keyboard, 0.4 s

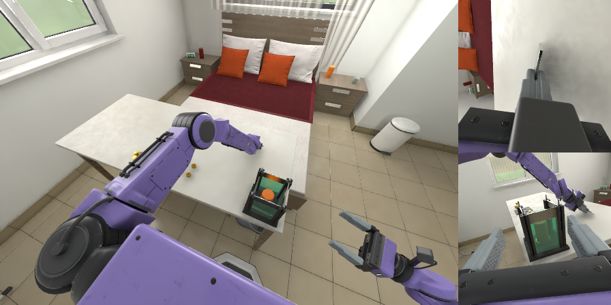R 330 500 115, -77 -4 63, 63 0 77, 94. L 147 656 598, 26 71 66, -26 71 -66, 3. Base. Camera 689, 0 77 63, 100 0 0

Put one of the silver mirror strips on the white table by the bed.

L> a1 f4
